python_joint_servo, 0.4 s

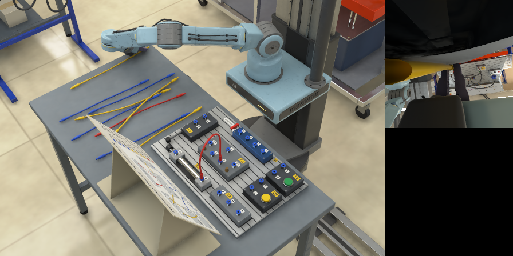R joints 17 70 -51 72 -24 100 -91, 392 -423 14, -76 -3 -64, 4 -100 0, 9. Torso joints 455. Base. Camera 1206 1144 1398, -37 -56 -74, -80 60 -5
arm.servo_j([0.294, 1.214, -0.890, 1.264, -0.419, 1.741, -1.586])
arm.gripper.move(0.009)
torso.move(0.455)
base.move(0.000, 0.000, 0.000)

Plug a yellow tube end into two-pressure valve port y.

arm.servo_j([0.293, 1.054, -0.883, 1.302, -0.388, 1.712, -1.611])
arm.gripper.move(0.000)
